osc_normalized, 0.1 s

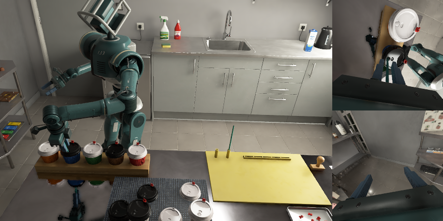R 362 -371 84, 93 0 -37, 0 -100 0, 89. L 475 381 153, -16 -21 -96, -60 -75 27, 22. Base. Camera 680 1357 898, -53 -67 -52, -80 61 3

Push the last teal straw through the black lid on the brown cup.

[0.000, 0.000, 0.000, 0.000, 0.000, 0.000, -0.61, 0.013, 0.015, 0.088, 0.000, 0.000, 0.000, 0.60, 0.000, 0.000, 0.000]
